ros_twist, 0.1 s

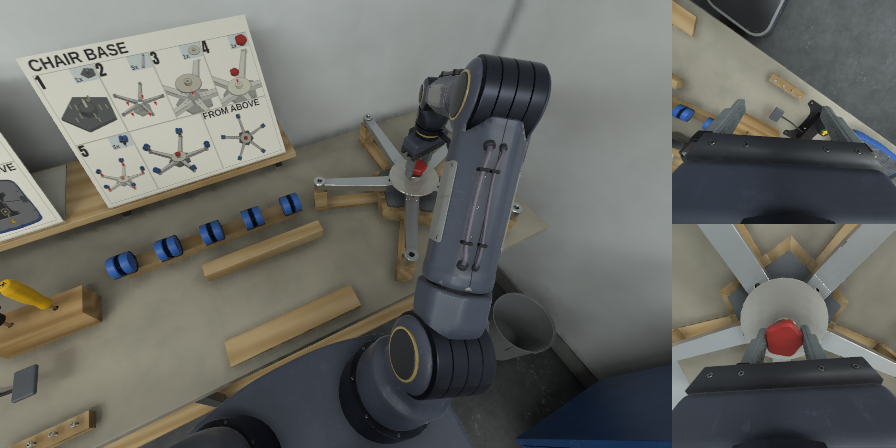R 490 -492 898, 0 0 -100, -17 99 0, 47. L 228 423 1083, 0 0 -100, -48 88 0, 110. Base. Camera 37 -31 1508, 51 -24 -82, -43 -90 0

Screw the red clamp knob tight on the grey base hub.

right_twist: {linear: {x: 0.000, y: 0.000, z: 0.000}, angular: {x: 0.00, y: 0.00, z: -2.17}}
right_gripper: {position: 0.037}
left_twist: {linear: {x: 0.000, y: 0.000, z: 0.000}, angular: {x: 0.00, y: 0.00, z: 0.00}}
left_gripper: {position: 0.110}
cmd_vel: {linear: {x: 0.000, y: 0.000}, angular: {z: 0.00}}
